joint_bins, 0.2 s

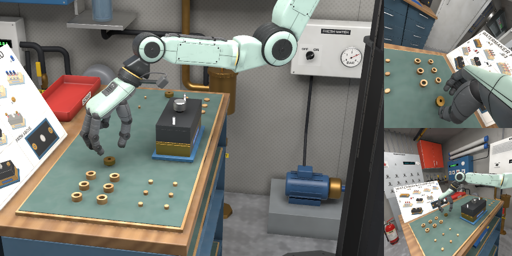R joints -9 21 79 9 -63 -14, 702 149 68, 0 0 -100, 93 38 0, 42, tips 20 26 149, 31 87 150, 8 87 150, -13 49 80. Torso joints 820. Base. Camera 672 1443 720, -12 -90 -43, -99 13 1

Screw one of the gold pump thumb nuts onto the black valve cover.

129 131 116 134 136 119 94 128 128 128 128 128 128 128 128 128 128 128 128 128 128 128 128
